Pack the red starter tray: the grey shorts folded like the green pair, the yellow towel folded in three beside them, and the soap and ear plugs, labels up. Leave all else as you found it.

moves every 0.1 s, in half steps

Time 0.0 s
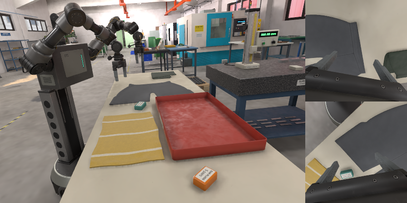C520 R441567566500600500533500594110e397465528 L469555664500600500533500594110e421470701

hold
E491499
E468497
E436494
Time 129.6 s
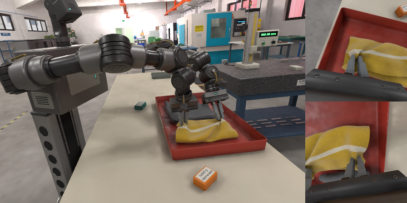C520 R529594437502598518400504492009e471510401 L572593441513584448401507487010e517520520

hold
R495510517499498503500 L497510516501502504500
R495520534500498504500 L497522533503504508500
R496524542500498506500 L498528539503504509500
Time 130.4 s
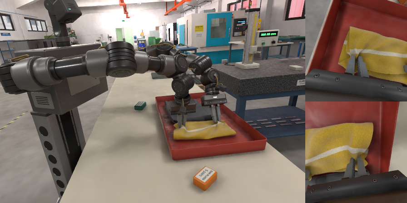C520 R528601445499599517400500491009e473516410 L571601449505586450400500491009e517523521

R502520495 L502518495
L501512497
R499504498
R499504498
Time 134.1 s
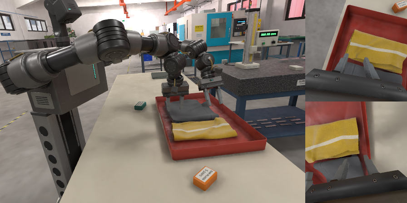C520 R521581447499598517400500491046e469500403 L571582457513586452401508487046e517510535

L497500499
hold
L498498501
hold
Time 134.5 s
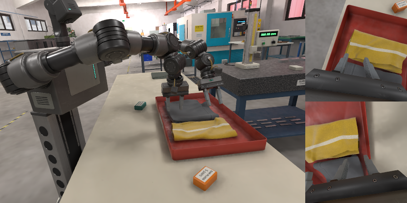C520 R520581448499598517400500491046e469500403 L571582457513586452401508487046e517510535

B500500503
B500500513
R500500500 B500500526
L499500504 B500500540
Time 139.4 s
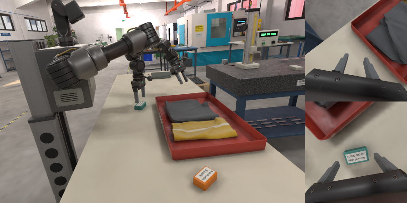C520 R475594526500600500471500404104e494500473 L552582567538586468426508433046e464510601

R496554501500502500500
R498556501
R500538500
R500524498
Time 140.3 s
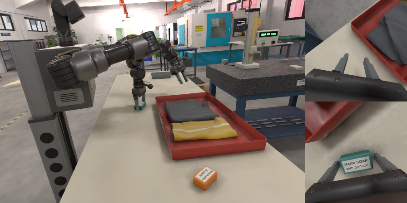C520 R475606526500600500470500405104e494509475 L552582567538586468426508433046e464510601

R498500500500500500497
R498500500500500500497
R500500500500500500497
R500500500500500500497
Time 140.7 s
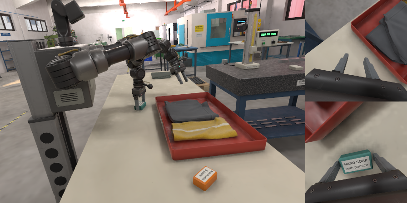C520 R475606526500600500470500405098e494509475 L552582567538586468426508433046e464510601

R500500498500500500497
R500498498500500500497
R500498500500500500497
R500500500500500500497
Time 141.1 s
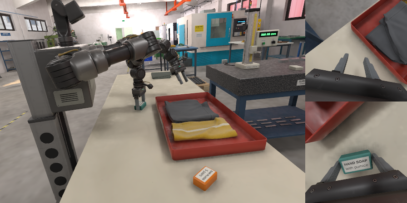C520 R475606526500600500470500405092e494509475 L552582567538586468426508433046e464510601

R500500500500500500497
R500500500500500500497
R500500500500500500497
R498500500500500500497
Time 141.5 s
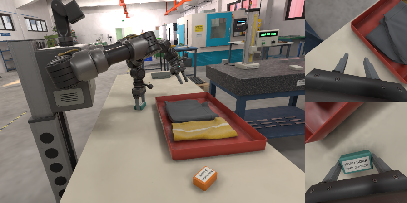C520 R475606526500600500470500405086e494509475 L552582567538586468426508433046e464510601

R498500500500500500497
R500500500500500500497
R500500500500500500497
hold
R500500500500500500497
R500500500500500500497
R500500500500500500497
R500500500500500500497
R500500500500500500497
R500500500500500500497
R500494498500500500497
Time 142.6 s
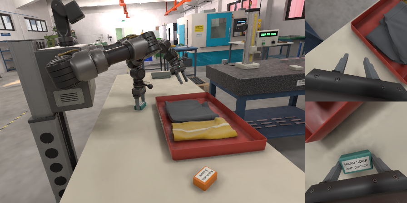C520 R475606526500600500470500405084e494509475 L552582567538586468426508433046e464510601

R501472496500500500497
R502446490500500500497
R512426476500504500497e507440465
R525418459500512500497
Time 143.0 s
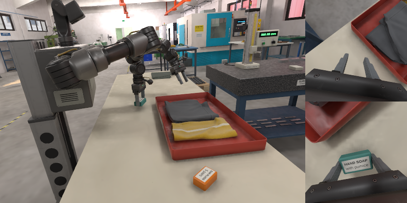C520 R476597524500600500469500405083e495502472 L552582567538586467426508433046e464510601

R542424440500518500497
R556442425500524500497
R564468417500526500497
R569488414500526500497
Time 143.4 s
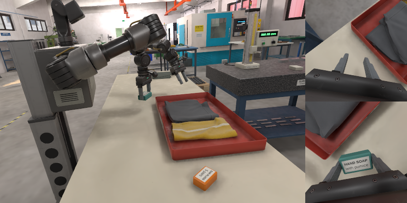C520 R486585510501600500455501411083e501493454 L552582567538586468426508433046e464510601

R571498415500526502500e528498406
R571500413500526500500e522498404
R571500413500526500500e517502407
R572500411498528500500e512504410
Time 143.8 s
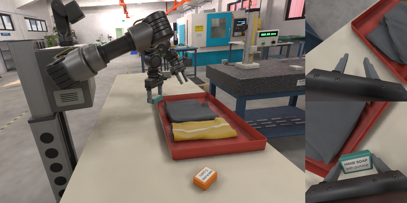C520 R499585494500600500441500420083e506493434 L552582567538586468426508433046e464510601

R571498413500528500497e507504415
R569498414500526500497e503504416
R571498415500526500500e500504419
R571498415500526500497
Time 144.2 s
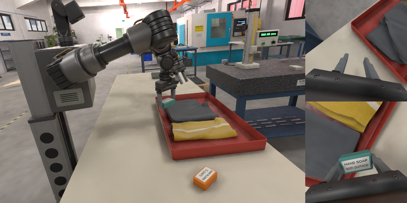C520 R514584476500600500426500433083e507494416 L552582567538586468426508433046e464510601

R571498413499526498497
R569500414498526500497
R571498413500526500500
R571498415500526500497
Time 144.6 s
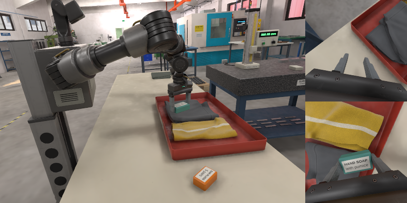C520 R530584455499600500414500450083e505496403 L552582567538586468426508433046e464510601

R571498413499528498497e489500460
R569500414499526498500
R568498416500526498500
R571498415500526500500
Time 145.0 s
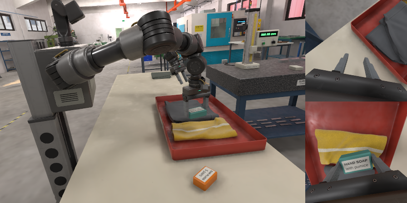C520 R545584437500600500405500467083e504498395 L552582567538586468426508433046e464510601

R571498413498526500500
R571500415498526500500
R568508418499524498500
R565518423499520498500
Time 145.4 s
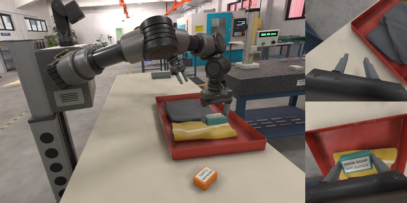C520 R558584421499600500401499484083e505501395 L552582567538586468426508433046e464510601

R552536439
R539550458
R522554479500500500500
R508544492500500500497
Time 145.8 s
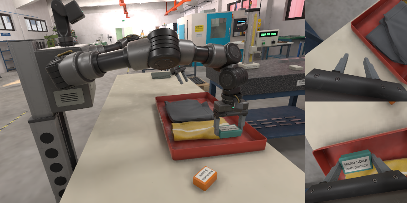C520 R568594409500600500400500490083e508510400 L552582567538587468426508433046e464510601

R500526498
hold
hold
R500498502
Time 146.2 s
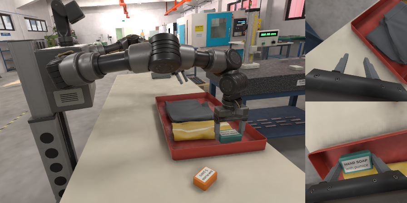C520 R568597409500600500400500490083e509512400 L552582567538586468426508433046e464510601

hold
R500498502500500500497
R500498500500500500497
R500498500500500500497
R500500500500500500497
R500502502500500500497
R500516500500500500497
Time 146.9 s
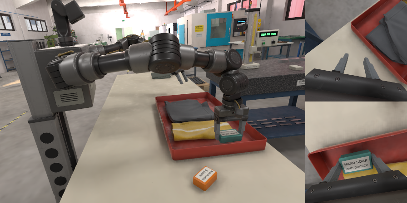C520 R568598409500600500400500490083e509513401 L552582567538586468426508433046e464510601

R498530500
R498534500
R500526500
R500514500500500498500
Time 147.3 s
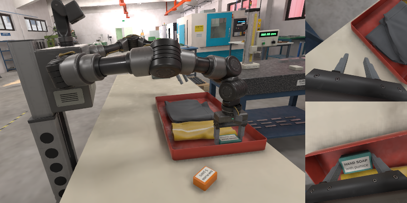C520 R568604409500600500400500490083e509516401 L552582566538587468426508433046e464510601

R500508502
R498504500
hold
hold
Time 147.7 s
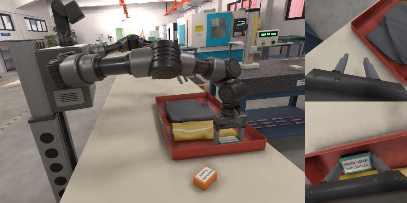C520 R568605409500600500400500490083e509517400 L552582567538586468426508433046e464510601

hold
R500502500500500500516
hold
hold
hold
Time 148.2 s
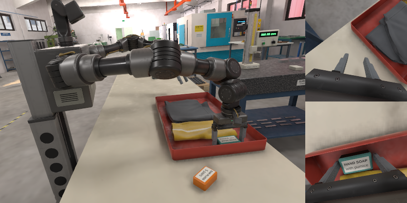C520 R568605409500600500400500490099e509517400 L552582567538586468426508433046e464510601

hold
hold
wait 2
R500466500
R499432498
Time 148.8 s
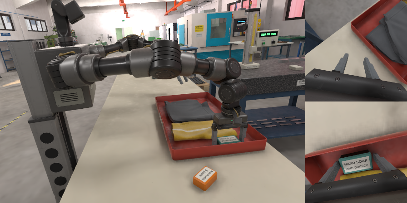C520 R568605409500600500400500490099e509516400 L552582567538586468426508433046e464510601

R489414487500494500500
R474424471500486500496
R459450449500476500500
R449480432500470500500
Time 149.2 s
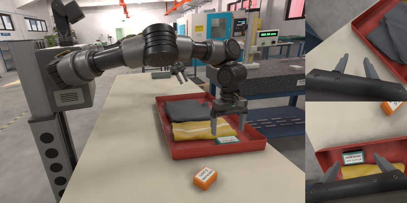C520 R564588403501600500402501481099e504505391 L552582567538586467426508433046e464510601

R445496424500468502500
R445496422500468502496
R445494424500468500500
R445496424500468500500
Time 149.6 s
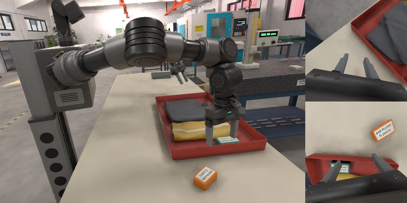C520 R552587387501600500409500458091e494502372 L552582567538586467426508433046e464510601

R445496424500468500500
R445498424500468502500
R446508429500472502500
R451520434500476500500
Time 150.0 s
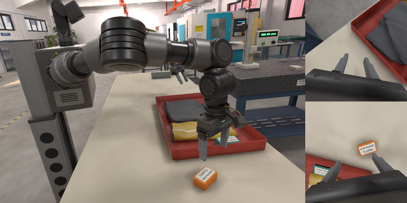C520 R541587372500600500421500439091e483503358 L552582566538586467426508433046e464510601

R465532452500484500500
R477536469e483514479
R489526487
hold
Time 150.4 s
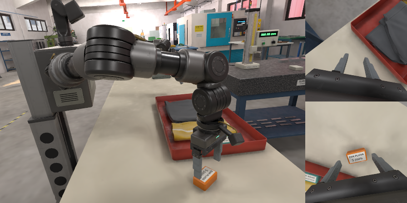C520 R535594365500600500425500433091e478506353 L552582566538587468426508433046e464509601

hold
hold
hold
hold
R497528503e501522496
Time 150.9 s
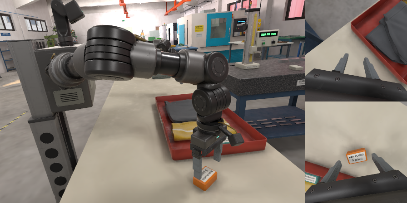C520 R535594365500600500425500434091e478506353 L552582566538586468426508433046e464509601

R495554505500498500500e503538495
R494558500e503540495
R500540500e503530497
R500524500
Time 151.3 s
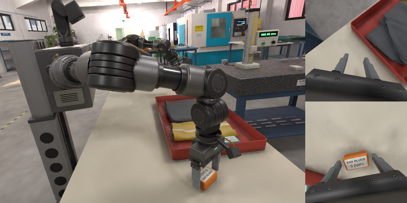C520 R535604365500600500426500433091e479513352 L552582566538587468426508433046e464510601

R498514501
hold
R500502500
hold
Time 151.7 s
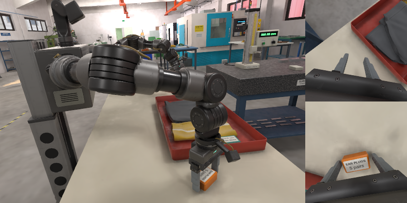C520 R534606365500600500426500433091e479514352 L552582567538586468426508433046e464510601

R500500500500500500497
hold
hold
R500500500500500500497
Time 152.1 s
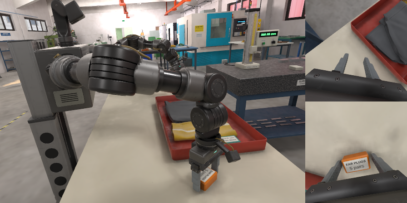C520 R534606365500600500426500433088e479514352 L552582567538586468426508433046e464510601

hold
R500500500500500500497
hold
R500498500500500500497
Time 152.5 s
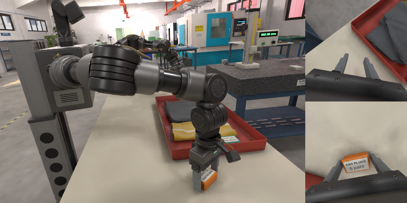C520 R535606365500600500426500433082e479514352 L552582567538586468426508433046e464510601

hold
R500500500500500500497
hold
R500500500500500500497
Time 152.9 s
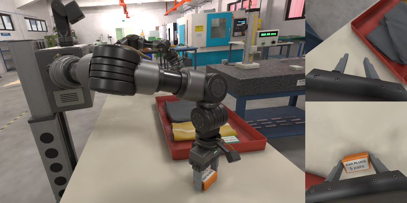C520 R535606365500600500426500433076e479514352 L552582567538586468426508433046e464510601

hold
R500498502500500500497
hold
R500500500500500500497
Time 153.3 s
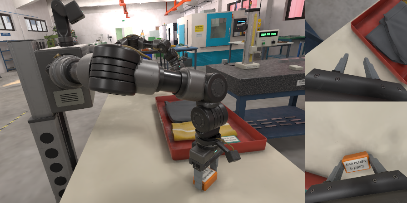C520 R535606365500600500426500433070e479514352 L552582567538586468426508433046e464510601

hold
hold
R498500500
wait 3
R500470502
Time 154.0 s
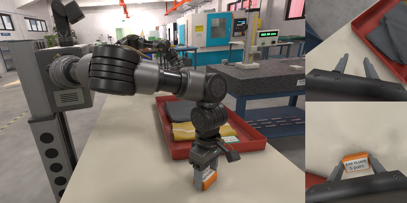C520 R534606365500600500426500433069e479514352 L552582567538586468426508433046e464510601

R500440506
R501422519500506500500
R499422535500516500500
R502438558500526500500
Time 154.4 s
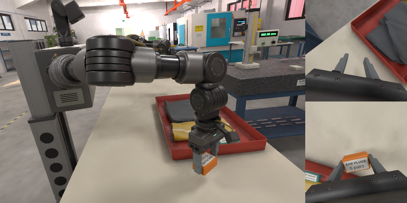C520 R535594368500600500424500435069e478509352 L552582566538586468426508433046e464510601

R503458579500534500500e522466528
R503478594500538502500e531466539
R503490602500540502500e536474544
R503500602502540500500e538490545
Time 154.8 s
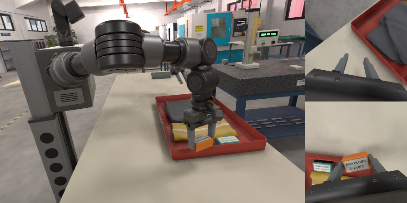C520 R535586387500600499409500459069e484503359 L552582567538586468426508433046e464510601

R502506598502542500500e538496545
R501518579502540500500
R501530560500538500500
R501544535500524500500
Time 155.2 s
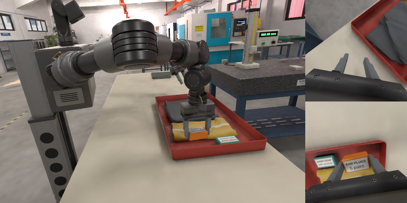C520 R536589402500600500401500484069e491504367 L552582567538586468426508433046e464510601

R499552520
R499554506
R500550502
R500540500
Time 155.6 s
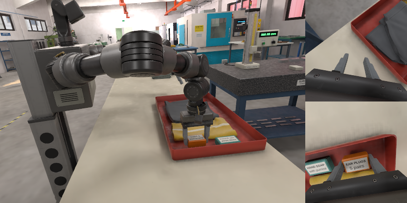C520 R536599406500600500400500491069e494510369 L552582567538586468426508433046e464510601

R500528500
R500516500
R500510500
R500504500
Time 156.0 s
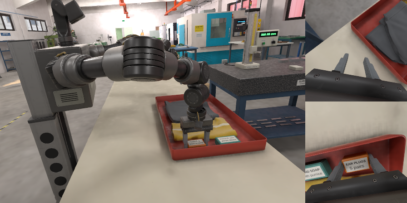C520 R536605406500600500400500491069e494512369 L552582567538586468426508433046e464509601

hold
hold
R500502500500500500518
hold
hold
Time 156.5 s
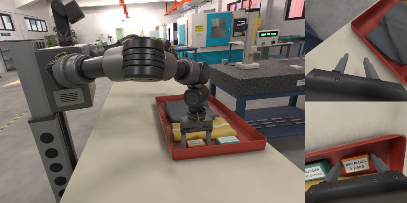C520 R536605406500600500400500491087e494512369 L552582567538586468426508433046e464510601

hold
hold
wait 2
R500470500 L473484510
R498436500e489462495 L447468522
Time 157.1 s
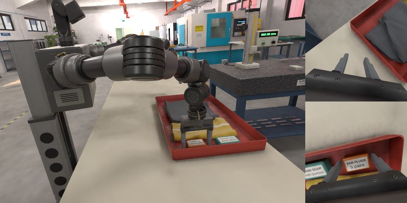C520 R536604406500600500400500491087e494511369 L550581567538587468426508433046e463509603

R494408499e483446494 L433458530
R488398499e479438495 L430460532
R475396494e468430488 L433462529
R455402489e457426481 L435462527
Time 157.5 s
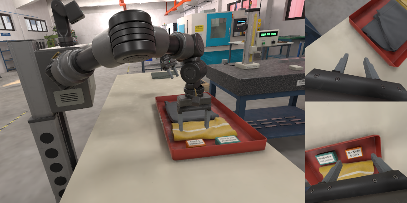C520 R533581405501600500400501491087e489499367 L535572574539586468426508433046e451503615

R434410483e444436467 L435462527
R416418481e436446459 L434460527
R404430480e428452457 L434460527
R407442483e430460460 L438464526
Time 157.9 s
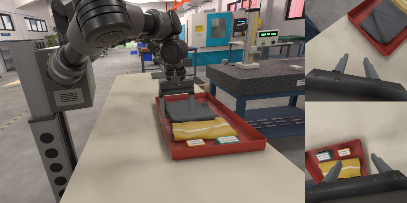C520 R518566402501600500400501491087e476487359 L523564579539586468426508433046e438499624

R439466489 L461480517
L486492505
R500502500
hold
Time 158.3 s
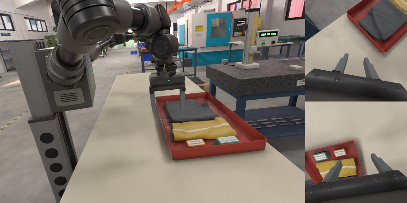C520 R510562401500600500400500491087e470484355 L518562581538586468426508433046e433498627

hold
hold
R496498499
R498498500
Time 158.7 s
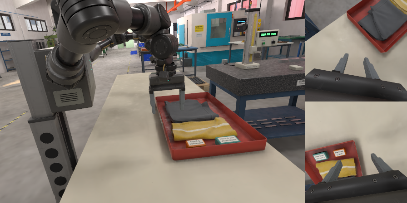C520 R510561401500600500400500491087e470484355 L518562581538586468426508433046e433498626

hold
hold
hold
hold
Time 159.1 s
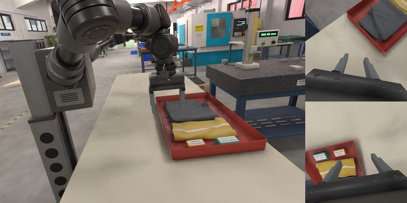C520 R510561401500600500400500491087e470484355 L518562581538586468426508433046e433498626

hold
hold
R498500500
hold
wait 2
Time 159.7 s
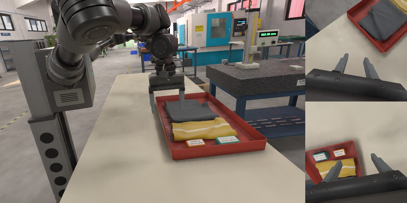C520 R509561401500600500400500491087e470484355 L518562581538586468426508433046e433498626

hold
hold
hold
hold
